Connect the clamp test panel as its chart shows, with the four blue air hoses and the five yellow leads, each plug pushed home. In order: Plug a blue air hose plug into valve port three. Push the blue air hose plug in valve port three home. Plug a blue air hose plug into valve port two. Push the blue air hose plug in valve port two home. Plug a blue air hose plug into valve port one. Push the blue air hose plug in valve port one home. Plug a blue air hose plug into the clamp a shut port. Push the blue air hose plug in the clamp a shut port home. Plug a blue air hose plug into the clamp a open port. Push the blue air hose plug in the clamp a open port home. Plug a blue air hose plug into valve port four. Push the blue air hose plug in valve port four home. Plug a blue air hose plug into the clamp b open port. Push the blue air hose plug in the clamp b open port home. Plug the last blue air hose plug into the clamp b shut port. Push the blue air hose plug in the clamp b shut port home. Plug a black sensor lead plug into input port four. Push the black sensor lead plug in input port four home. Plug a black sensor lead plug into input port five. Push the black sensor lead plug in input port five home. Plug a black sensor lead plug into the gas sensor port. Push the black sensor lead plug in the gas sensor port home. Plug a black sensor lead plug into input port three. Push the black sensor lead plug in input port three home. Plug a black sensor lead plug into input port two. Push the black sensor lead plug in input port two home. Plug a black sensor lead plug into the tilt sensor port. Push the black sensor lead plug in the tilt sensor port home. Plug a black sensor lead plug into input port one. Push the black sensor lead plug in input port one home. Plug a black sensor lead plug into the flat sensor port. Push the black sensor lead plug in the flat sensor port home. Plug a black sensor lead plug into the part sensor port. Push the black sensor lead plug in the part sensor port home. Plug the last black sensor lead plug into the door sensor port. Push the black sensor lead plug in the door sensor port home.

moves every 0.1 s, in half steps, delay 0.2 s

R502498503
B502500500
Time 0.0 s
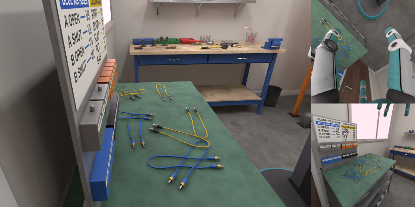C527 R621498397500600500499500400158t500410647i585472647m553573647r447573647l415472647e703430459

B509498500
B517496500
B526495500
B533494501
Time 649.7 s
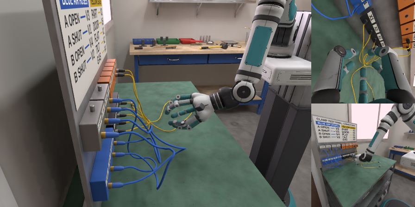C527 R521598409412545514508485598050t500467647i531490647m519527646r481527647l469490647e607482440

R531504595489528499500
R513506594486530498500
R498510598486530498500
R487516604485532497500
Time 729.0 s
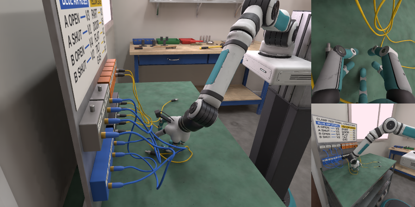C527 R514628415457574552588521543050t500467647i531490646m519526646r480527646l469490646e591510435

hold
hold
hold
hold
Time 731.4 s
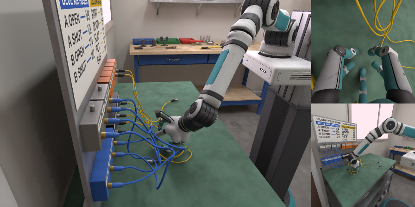C527 R514628415457574552588521543050t500467647i531490646m519526646r480527646l469490646e591510435

hold
hold
hold
hold
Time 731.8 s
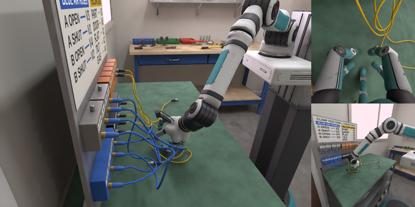C527 R514628415457574552588521543050t500467647i531490646m519526646r480527646l469490646e591510435

hold
hold
hold
hold
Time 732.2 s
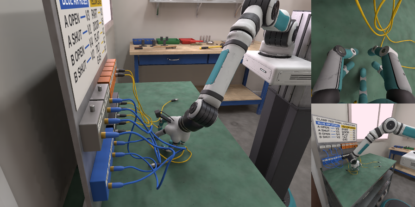C527 R514628415457574552588521543050t500467647i531490646m519526646r480527646l469490646e591510435

hold
hold
hold
hold
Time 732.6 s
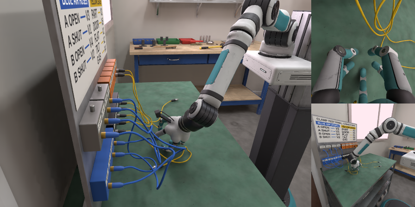C527 R514628415457574552588521543050t500467647i531490646m519526646r480527646l469490646e591510435

hold
hold
hold
hold
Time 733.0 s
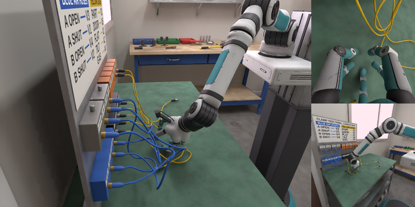C527 R514628415457574552588521543050t500467647i531490646m519526646r480527646l469490646e591510435

hold
hold
hold
hold
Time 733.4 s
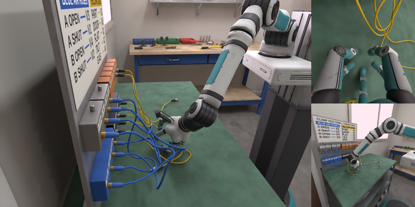C527 R514628415457574552588521543050t500467647i531490646m519526646r480527646l469490646e591510435

hold
hold
hold
hold
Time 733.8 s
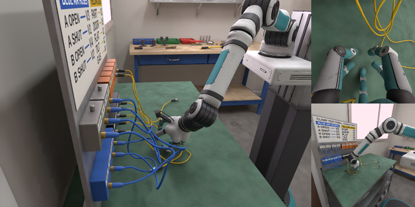C527 R514628415457574552588521543050t500467647i531490646m519526646r480527646l469490646e591510435

R511480504
R519462505
R528454503
R532460503500498500500
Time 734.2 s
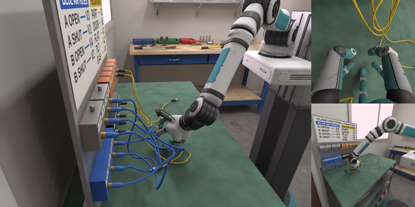C527 R515625415457574552588521543050t500467647i531490646m519526646r480527646l469490646e592508436

R534468498500492500500
R538476496500484500500
R543482494500474500500
R546482494500466500500
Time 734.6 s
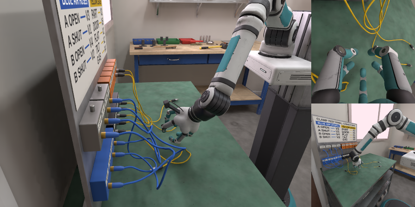C527 R522618415454574550586521547050t500467647i531490646m519526646r480527646l469490646e596498437

R547484491500458500500
R547486489500452500500
R547490486500448500500
R546494487500448500500
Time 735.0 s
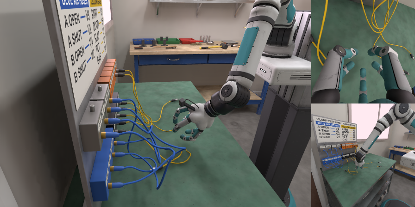C527 R531615412442574535569521569050t500467647i531490646m519526646r480527646l469490646e603487438

R541498488500450500500
R539500488500452500500
R537500489499456498500
R535498490499460498500
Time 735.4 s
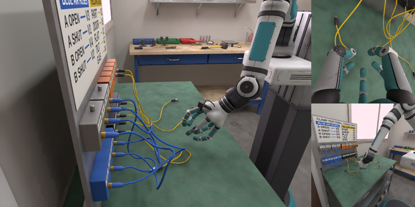C527 R540614408433574511538521590050t500467647i531490646m519526646r480527646l469490646e610479441

R531498491500464500500
R528498491500468500500
R527500489500470500500
R523502490500472500500
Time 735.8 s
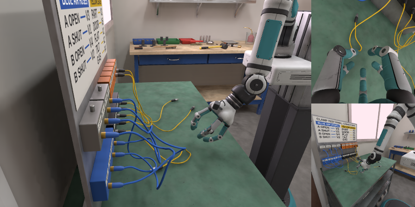C527 R547614405433574491510520597050t500467647i531490646m519526646r480527646l469490646e612475444

R519502492500476500500
R515502496499480498500
R509500498499488498500
hold
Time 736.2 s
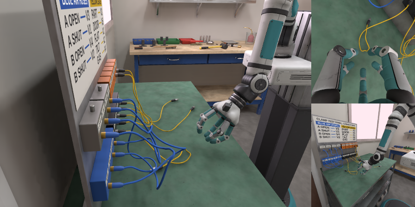C527 R552615402436574479491520598050t500467647i531490646m519526646r480527646l469490646e613473445

R503498500498498501500
hold
R501500502500500500500
R501498502
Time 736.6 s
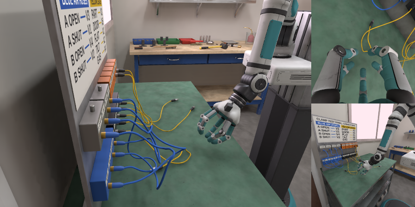C527 R552615402437574475487521597050t500467647i531490646m519526646r480527646l469490646e612473446

hold
hold
hold
R483504498502496496500t500504499i497501500m498498500r502498500l503501500
R463508491502492493500t500508499i494502500m496495500r504495500l506502500
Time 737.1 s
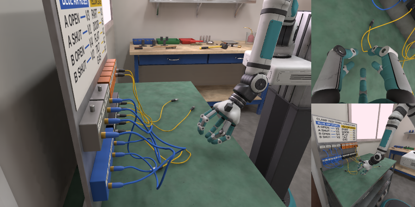C527 R552615402437574476487521597050t500467647i531490646m519526646r480527646l469490646e612473446

R446512486504490489500t500511500i491503500m495492500r506492500l509503500
R439514484506490488500t500511500i489504500m494491500r507491500l511503500
R435514482506488488500t500511500i489504500m493490500r507490500l511504500
R437514481504488489500t500508500i489504500m493490500r507490500l511504500
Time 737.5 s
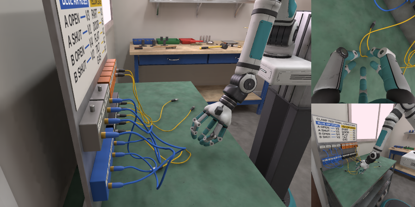C527 R544618399444579475483519597036t500476647i525492647m515521647r484522647l475492647e608475447

R445512485504490489500i495502500m497496500r503495500l505502500
R456514489504492492500t500504500i495501500m497496500r503495500l505502500
R477526493502494496500t500503498i495501497m497496497r503496497l505501497
R493540498t500508496i487504493m492489493r508490493l512504493
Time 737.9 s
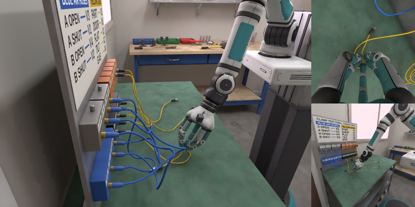C527 R531621395453584474476517596015t500485647i515496647m509513647r490513647l485495647e599481448

R502540499t500501500i497501499m498498499r502498499l502501499
R503530500t500505498i493503496m496494496r505494496l507502496
R504516502t500509495i486505491m492489492r508489492l513504492
R504508505t500499501i502500501m501501501r499501501l499500501
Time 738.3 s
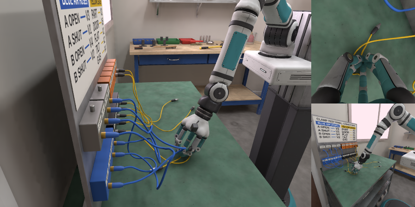C527 R528630394454585474475516595007t500488646i511496646m506509645r493509645l489496645e595487446

R507504515i503499502
R513500526
R520500542r497504503
R526498559
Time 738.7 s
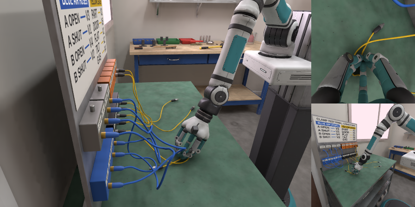C527 R529632395454585473475516595007t500487647i512496647m508510646r495507644l488495646e594489445

R530498571r496505504
R531498575r496505504
R528498572r496506504
R525498567r495506504
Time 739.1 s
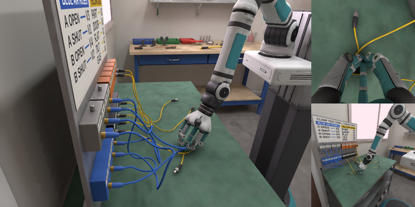C527 R534631408454584473475517595008t500487647i513496647m508511647r494508645l488496646e594485450

R519500551
R514500535r495506504
R506490518r494507504
R502478506t500499500i501500500m500501500r493509504l499500500
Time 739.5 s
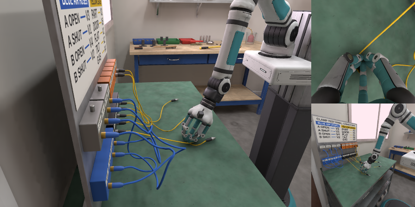C527 R538631419454584473474517595009t500487647i513496647m508511647r494509646l487496646e593481455

R500462500t500495500i504499500m502504500r492511502l495499500
R499450498500498500500t500492500i508497500m505507500r496506499l492497500
R492458486497490505500t500489500i510497500m506509500r496505497l490496500
R482470471492482509500t500489500i512496500m507510500r497505498l489496500
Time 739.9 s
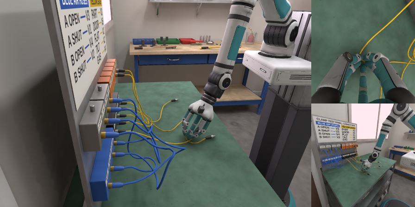C527 R539626420454585473474516595019t500484647i514496647m509512646r487518649l486496646e595478457

R479478463490476513500t500488500i512496500m507510500r495507499l488496501
R480480462490476513500t500491500i510497500m506508500l490497501
R486480463490476510500r497504500
R487480467490478510500l497499500
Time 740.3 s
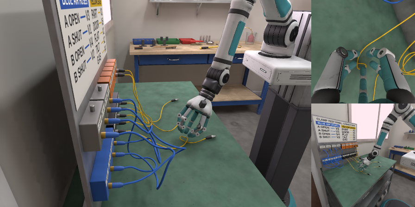C527 R535619414453580462460519590042t500471647i527491646m516523646r483523647l473491647e596475460

R492486481493486508500
R497492492
R499496498498498501500
R501498502
